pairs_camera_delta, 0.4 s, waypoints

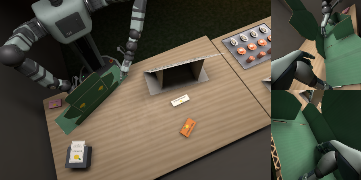R -302 59 1006, 10 37 92, 93 29 -22, 81, tips 13 -12 102, 18 89 104, 3 90 105, -10 90 102. L -82 -110 1010, -12 50 86, 27 -81 51, 60, tips 13 10 103, 13 -89 104, 5 -36 62, -9 -34 56. Base. Camera 1732, -6 -36 -93

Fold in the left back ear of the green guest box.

R: position x=+1 y=+2 z=+6 rotation rx=+0.0 ry=+0.3 rz=-0.1 grip=-7 thumb thumb_x=+1 thumb_y=+5 thumb_z=+1 index index_x=+0 index_y=-1 index_z=+0 middle middle_x=+0 middle_y=+0 middle_z=+0 ring ring_x=+0 ring_y=+1 ring_z=+0 | L: position x=-38 y=-35 z=-33 rotation rx=-6.0 ry=+1.0 rz=-7.8 grip=+1 thumb thumb_x=+0 thumb_y=+0 thumb_z=+0 index index_x=+0 index_y=-1 index_z=+0 middle middle_x=+0 middle_y=+0 middle_z=+0 ring ring_x=+0 ring_y=+0 ring_z=+0 | base forward=+0 left=+0 turn_left=+0.0
